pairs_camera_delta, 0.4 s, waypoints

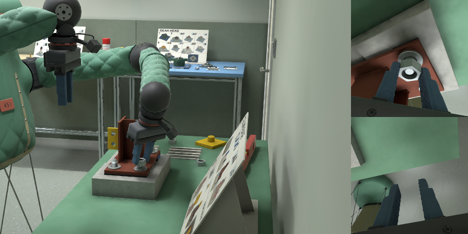R -267 -44 1249, -2 97 25, -15 24 -96, 28. L -102 124 1530, -22 86 46, -75 15 -64, 30. Camera 602, 2 -97 -24

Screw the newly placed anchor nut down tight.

R: position x=+0 y=+0 z=+0 | L: position x=-1 y=+1 z=+0 rotation rx=-0.2 ry=+18.2 rz=+4.7 grip=-4
